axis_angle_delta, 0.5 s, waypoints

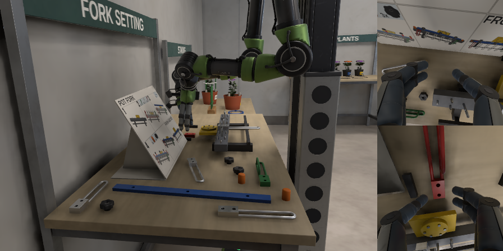R 398 -183 58, -16 -10 -98, 2 -99 10, 45, tips 0 -32 145, 12 30 146, -12 30 146. L 358 99 132, 11 5 -99, 1 -100 -5, 45, tips 0 31 146, 12 -30 147, -12 -31 147. Base. Camera 169 1149 396, 16 -96 -24, -99 -16 -4

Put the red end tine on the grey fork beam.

right position: 0.2 0.1 -4.0; rotation: -0.13 -0.73 0.67 0.1; gripper: 4.5; thumb: 0.0 0.0 0.0; index: 0.0 0.0 0.0; middle: 0.0 0.0 0.0
left rotation: 0.90 -0.38 0.23 0.1; gripper: 4.5; thumb: 0.0 0.0 0.0; index: 0.0 0.0 0.0; middle: 0.0 0.0 0.0
base: 0.0 0.0 0.0
